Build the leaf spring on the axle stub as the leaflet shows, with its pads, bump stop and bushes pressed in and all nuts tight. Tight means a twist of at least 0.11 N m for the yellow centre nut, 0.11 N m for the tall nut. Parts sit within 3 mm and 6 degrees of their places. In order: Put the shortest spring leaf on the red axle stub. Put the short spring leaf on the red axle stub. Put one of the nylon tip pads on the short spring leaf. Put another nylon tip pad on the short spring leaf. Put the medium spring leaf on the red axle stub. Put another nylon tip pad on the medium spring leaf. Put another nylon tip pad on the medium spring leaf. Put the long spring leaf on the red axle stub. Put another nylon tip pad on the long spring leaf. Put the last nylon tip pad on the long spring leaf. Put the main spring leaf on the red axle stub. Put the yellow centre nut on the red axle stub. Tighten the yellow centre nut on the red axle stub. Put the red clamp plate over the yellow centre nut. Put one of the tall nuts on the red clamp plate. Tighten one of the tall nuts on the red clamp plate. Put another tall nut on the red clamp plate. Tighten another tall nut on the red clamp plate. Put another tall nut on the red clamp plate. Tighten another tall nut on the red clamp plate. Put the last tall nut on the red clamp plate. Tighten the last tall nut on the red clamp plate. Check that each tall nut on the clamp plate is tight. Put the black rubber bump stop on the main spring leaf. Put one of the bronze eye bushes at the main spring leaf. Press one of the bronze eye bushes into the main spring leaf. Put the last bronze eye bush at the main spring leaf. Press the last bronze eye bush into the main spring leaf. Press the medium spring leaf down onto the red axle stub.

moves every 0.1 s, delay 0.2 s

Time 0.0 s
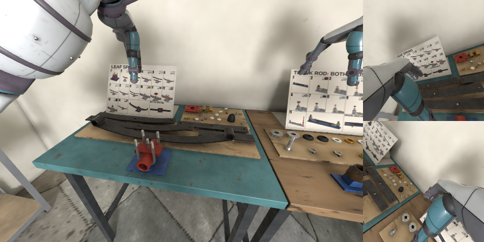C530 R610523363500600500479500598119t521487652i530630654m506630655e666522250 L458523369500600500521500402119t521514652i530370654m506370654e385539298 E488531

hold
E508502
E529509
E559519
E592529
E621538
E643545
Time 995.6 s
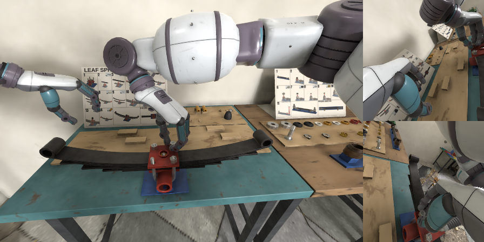C531 R489566331500600500581500442011t522538653i534572655m509568655e570500322 L412554356519597518431526432057t521481653i530403655m506404655e329522232 E496531

hold
Rt502514496m499494498
Rt502510497i498491497m500496498
hold
Rm500496498
R500500500500513500500t501511497m500496499e504497498
R500500500500533500500e512497496
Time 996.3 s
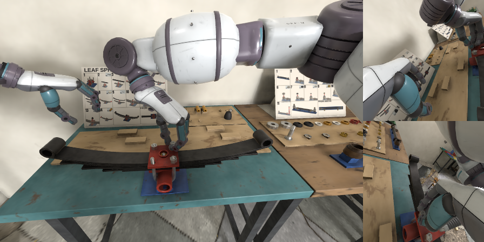C531 R489566331500600500581500442006t521541653i534570655m509566653e570500322 L412554356519597518431526432057t521481653i530403655m506404655e329522232 E496531

R500500500500547500500e520498495
R500500501500551501500t501513496i498491497e528499493
R500500500500551501500t502515496i498490497m499495498e534498490
R500500500500551501500t502517495i498489496m499494497e542513492
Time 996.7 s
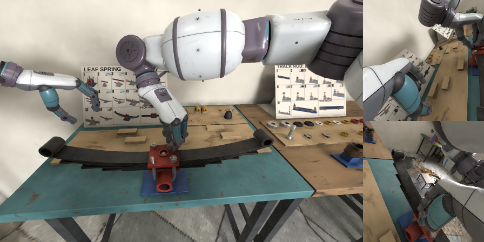C531 R489565331501600501544500410006t521541653i534570655m509566654e577498319 L412554356519596518431526432057t521481653i530403655m506404655e329522232 E496531

R501500500500551501500m499495497e550529493
R502500500499552502500
R501500500499552502500e553520483
R501500499500551501500
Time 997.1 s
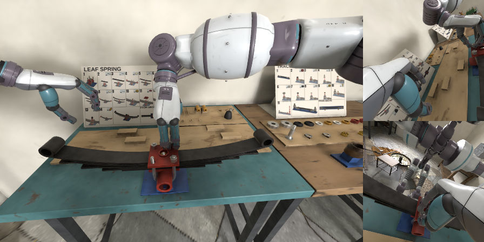C531 R489565331502600501480501402005t521541653i534569655m509565653e590503317 L412553356519596518431526432057t521481653i530403655m506404655e329522232 E496531

R501500499500551502500
R501500499501551502500e542483467
R501500499501549502500
R501500498501545501500e524466468
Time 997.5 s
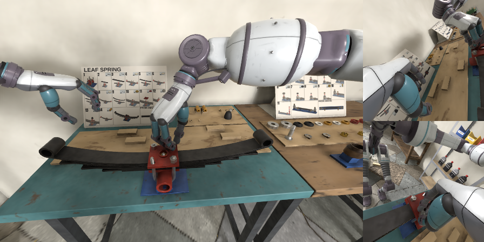C531 R489566331502600500419501442005t520541653i534568655m508565653e610506309 L412554356519596518431526432057t521481653i530403655m506404655e329522232 E496531

R501500498500540501500e514459469
R501500498501534501500
R500500498501530501500
R500500498501528501500e494464481
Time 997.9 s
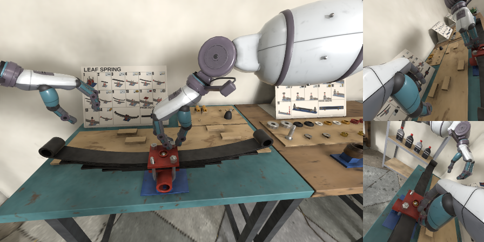C531 R489565331501600499400501504005t520542653i534568655m508566653e619492296 L412553356519596519431526433057t521481653i530403655m506404655e329522232 E496531

R500501498501528500500e496478488
R500501498501528499500e497490496
R500501498501528499500e498500502
R500501498501528500500e497507508
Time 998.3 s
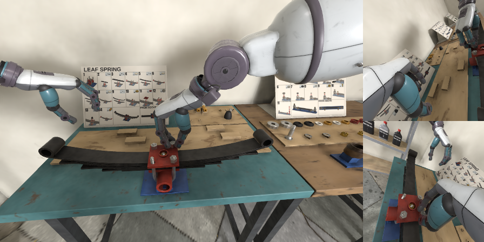C531 R489565331500600499411500546004t520542653i534568655m508566654e618479288 L412553356519596519431526432057t521481653i530403655m506404655e329522232 E496531

R500501498501532500500t505516495i497490496m500494498e495516516
R499501498501537499500e488522525
R499501499501542499500e478527533
R499501499500546499500e464514534
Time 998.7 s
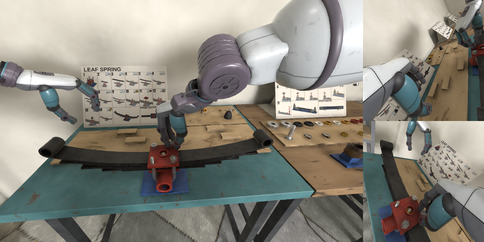C531 R489566331499600499438500579004t521543652i534569655m508566654e617482291 L412553356519597518431526432057t521481653i530403655m506404655e329522232 E496531

R498501499500549499500
R498501499501551498500e439477521
R498501499501552498500
R498501499500552498500e439481514
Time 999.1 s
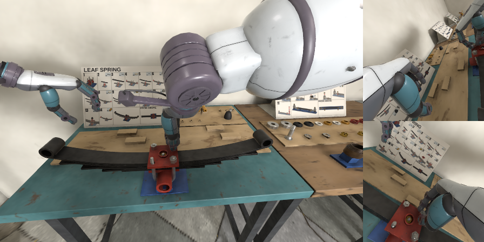C531 R489566331498600499499501600004t522542653i534569655m509565654e604488304 L412554356518597519431526432057t521481653i530403655m506404655e328522232 E496531

R498500500499551498500
R499500500499551498500t502515495i497488496m500496498e449491510
R499501500500543497500
R499500500500524497500
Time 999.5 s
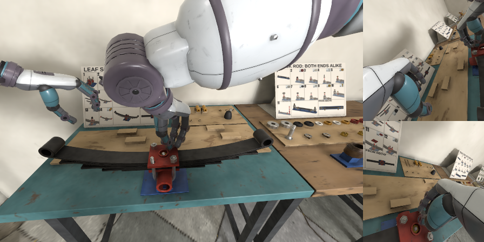C531 R489565331498600500568502573004t522542653i534569655m509565654e582480309 L412553356519597518431526432057t521481653i530403655m506404655e329522232 E496531

hold
hold
Rt501513496i498488495
R500500500500500500500t501508498i499493498m500498499
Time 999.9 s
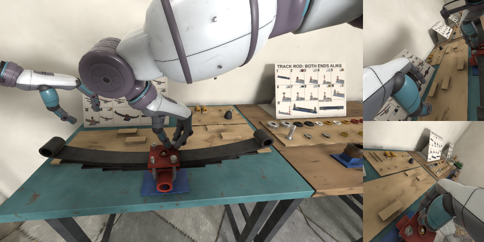C531 R489565331500600500591500541004t522543652i534570655m509566654e572479311 L412553356519597518431526432057t521481653i530403655m506404655e329522232 E496531

Rt500501500i500499500m500499500
Rt500499500i499501500m500501500
Ri499501500
R499501500i499501500m500502500
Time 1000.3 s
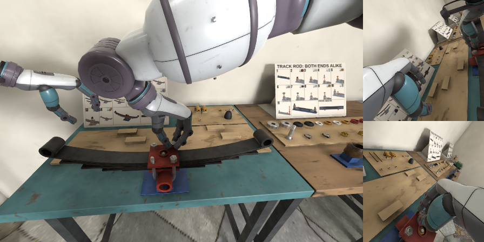C531 R489565331500600500591500541005t522542653i535570655m509566654e572479311 L412553356519596518431526432057t521481653i530403655m506404655e329522232 E496531

Rt500499500i499501500m500502500
Rt500496499i499504499m500505500
Rt500493500i500512500m500513500
Ri500509499m501514501
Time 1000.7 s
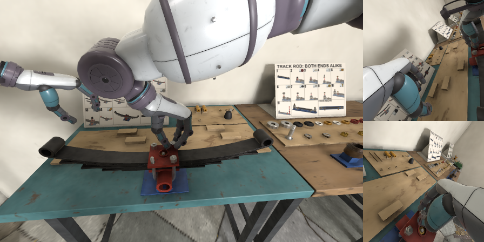C531 R489565331500600500591500541009t522540653i534573656m508567654e571479311 L412553356519597518431526432057t521481653i530403655m506404655e329522232 E496531

Rt499495501i500504499m501508501
Ri500498499
R500500500t499497501i500498500m500499500
R500500500500492500500t499498501
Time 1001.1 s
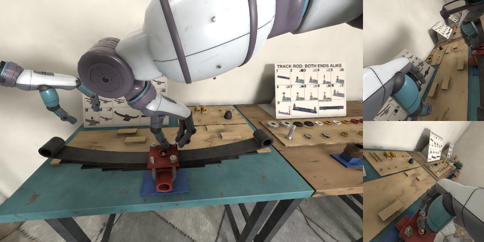C531 R489565331500600500591500541023t522537652i533581654m509580655e571479311 L412553356519597518431526432057t521481653i530403655m506404655e329522232 E496531

R500499500500471500500t499499501e520500495
R500499500500453500500
R501499499500446500500t499499501e549508489
R501500499500444501500
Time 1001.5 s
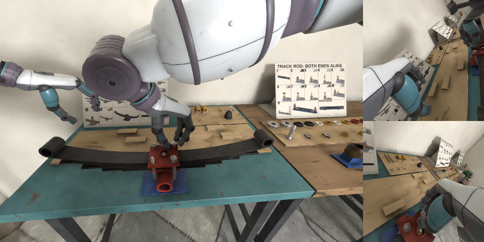C531 R489565331500600500577500564022t522537653i533579655m509580655e575479310 L412554356519596518431526432057t521481653i530403655m506404655e329522232 E496531

R500500499501444501500e563521485
R501501499501445501500
R501501499500448501500e561530482
R502501500500451502500
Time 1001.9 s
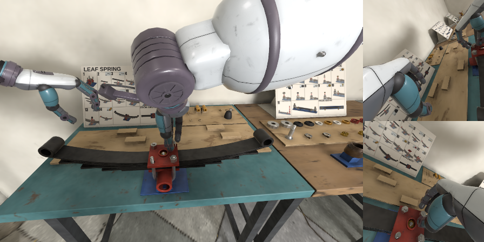C531 R489564331501600500508500600022t522537653i533579655m509580655e596484306 L412553356519596519431526432057t521481653i530403655m506404655e329522232 E496531

R501499500500455502500e545530483
R501500501499458502500
R500500501499460502500e526524491
R500500501499462502500e520527496
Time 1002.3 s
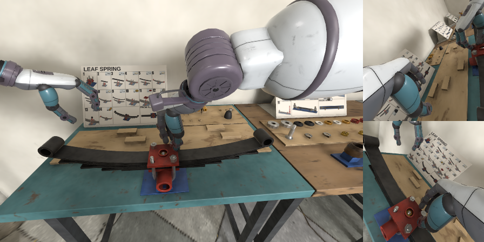C531 R489564331502600500443501582022t522537654i533579655m509580655e617495299 L412553356519596518431526432057t521481653i530403655m506404655e328521232 E496531

R501499500500463502500e513537503
R501501500499463501500
R500500502499462501500
R499501501499462501500
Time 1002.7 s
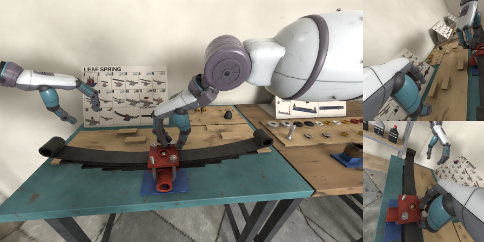C531 R489565331501600501408501540022t522537654i533579655m509580655e625508298 L412553356519596519431526432057t521481653i530403655m506404655e329522232 E496531

R499501500499460500500
R500501500499456500500e477523522
R500502499499453499500
R500502500499449499500e459518529
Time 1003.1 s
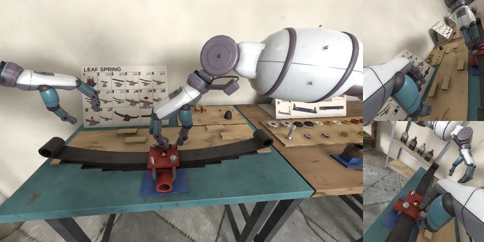C531 R489565331500600501401500484022t522536654i533579655m509580655e622520304 L412554356519597518431526432057t521481653i530403655m506404655e329522232 E496531

R499502501499446499500
R499501501499445499500e447508529
R499500500499444498500e446494525
R499499500500444498500e445491522
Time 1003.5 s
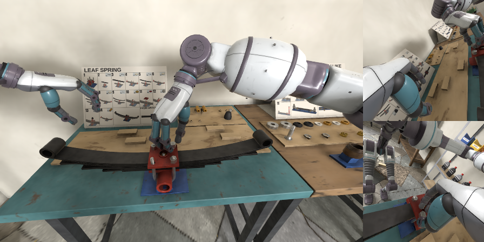C531 R489565331498600501439500421022t521536654i533579655m509579655e607529315 L412554356518597518431526432057t521481653i530403655m506404655e329522232 E496531

R498499500501444498500e448484517
R498501500501444498500e453461509
R499501499501444498500e458438500
R500501499501445498500e462429492
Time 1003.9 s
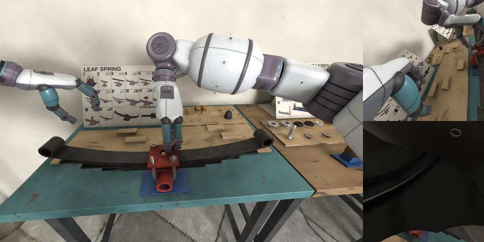C531 R489565331498600500515500401022t521536654i533579655m509578654e587526323 L412553356519597518431526432057t521481653i530403655m506404655e329522232 E496531

R501501499501449498500e469443490
R501499500501467498500
R501499501501487498500e493488497
hold
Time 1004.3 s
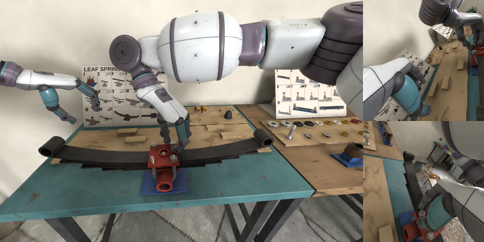C531 R489565331499600499578500438022t521536654i533579655m509579654e572501322 L412553356519597518431526432057t521481653i530403655m506404655e329522232 E496531

hold
Rt500503500i500498500m500498500
Rt500506500i500495500m500495500
Rt500506500i500495500
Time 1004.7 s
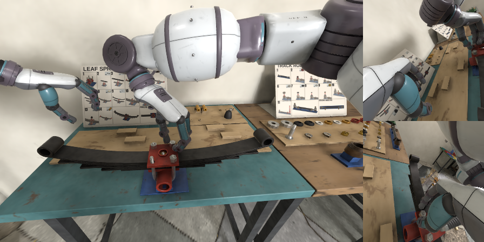C531 R489565331500600500581500441022t521536654i533579655m509579654e570498321 L412553356519597518431526432057t521481653i530403655m506404655e329521232 E496531

Rt500506500i500495500m500495500
Rt500500499i500495500m500495500
Rt500500499i500495500m500495500
Rm500499500
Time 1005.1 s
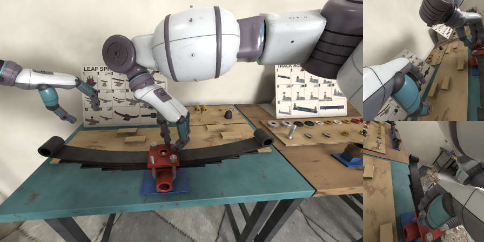C531 R489565331500600500581500441012t521541654i534574655m509573655e570498321 L412553356519597518431526432057t521481653i530403655m506404655e329521232 E496531

Rt501510498i499498499m500498499
Rt501517496i499496498m499496497
Rt502519495i499495497m499494497
R500500500500503500500t501515496m500495498
R501500499500520500500t501515495i499493497m500496498e507500499
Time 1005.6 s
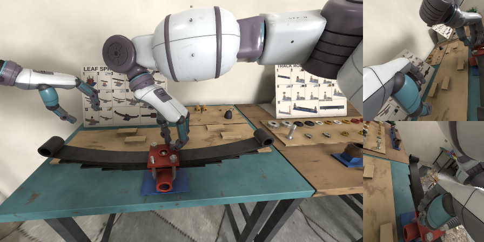C531 R489565331500600500581500441007t521543653i534572655m509570654e570498321 L412553356519597518431526432057t521481653i530403655m506404655e329521232 E496531

R501500499500539501500t501516495i498491497m500496498e516499497
R501500499500550501500t502517494e524498494
R501500498499552500500m500496498e531499492
R501500498499552500500
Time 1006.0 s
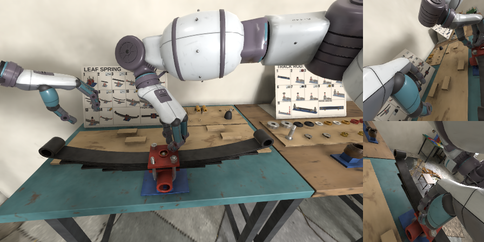C531 R489566331500600501554501416005t521544653i534572654m509569653e573499321 L412554356519596518431526432057t521481653i530403655m506404655e329522232 E496531

R501500498500551501500e547519492
R501500498500552502500e553529491
R501500498499552502500
R500500498499552502500e551516481
